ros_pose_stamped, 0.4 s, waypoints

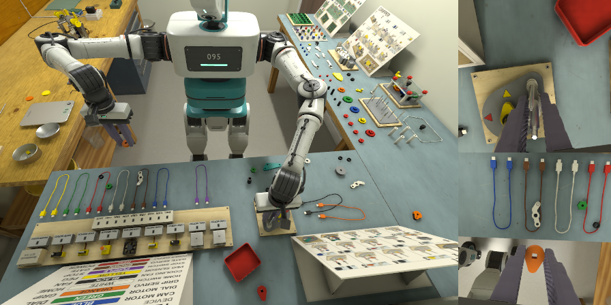R 389 -320 197, 0 0 -100, -3 -100 0, 28. L 625 190 59, 0 0 -100, 8 -100 0, 18. Base. Camera 865 25 782, -59 4 -81, 3 100 2
right_pose: {position: {x: 0.3892, y: -0.3201, z: 0.1968}, orientation: {x: -1.000, y: 0.017, z: 0.001, w: 0.001}}
right_gripper: {position: 0.0275}
left_pose: {position: {x: 0.6247, y: 0.1903, z: 0.0590}, orientation: {x: -0.999, y: -0.042, z: 0.001, w: 0.002}}
left_gripper: {position: 0.0185}
base: {forward: 0.0000, left: 0.0000, turn_left: 0.000}

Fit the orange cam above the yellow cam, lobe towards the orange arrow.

right_pose: {position: {x: 0.3893, y: -0.3202, z: 0.1968}, orientation: {x: -1.000, y: 0.017, z: 0.001, w: 0.001}}
right_gripper: {position: 0.0008}
left_pose: {position: {x: 0.6249, y: 0.1903, z: 0.0620}, orientation: {x: -0.999, y: -0.042, z: 0.000, w: 0.003}}
left_gripper: {position: 0.0335}
base: {forward: 0.0001, left: 0.0001, turn_left: 0.000}
